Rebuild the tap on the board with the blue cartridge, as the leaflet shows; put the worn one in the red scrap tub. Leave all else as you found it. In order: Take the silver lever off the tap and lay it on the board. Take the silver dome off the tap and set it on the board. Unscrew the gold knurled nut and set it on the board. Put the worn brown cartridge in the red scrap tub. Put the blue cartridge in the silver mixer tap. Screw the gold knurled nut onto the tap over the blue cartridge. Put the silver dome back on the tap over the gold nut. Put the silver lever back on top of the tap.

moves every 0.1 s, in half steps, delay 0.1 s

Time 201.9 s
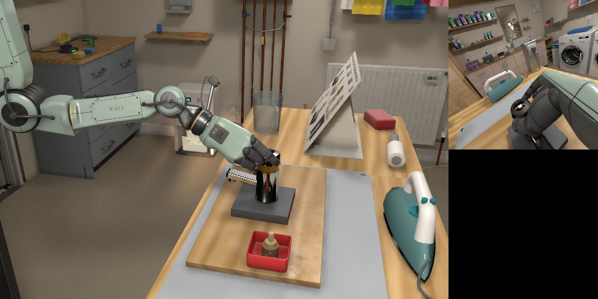C525 R525613481571561534543500410031t520521649i519589650m508554576r486552568e383583485

R500508500
R500510500
R500512500
R500510500
R500510500
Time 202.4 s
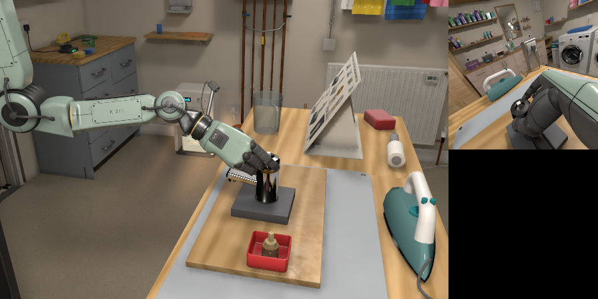C525 R525616481571561534543500410031t520521649i519589650m508554576r486552568e383583485

R500510500
R502510500
R500512500
R500512500
hold
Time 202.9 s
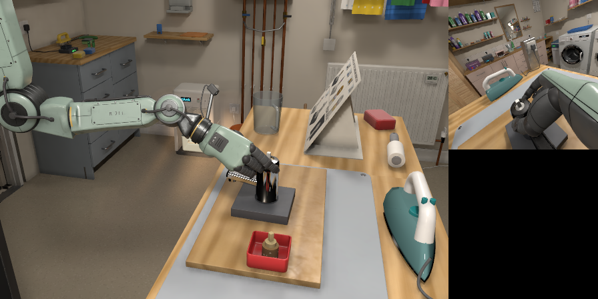C525 R525617481572561534543500410031t520521649i520589650m508554576r486552568e383583485

hold
R502504502
R502496502
R502496502
R502496500
R502496500
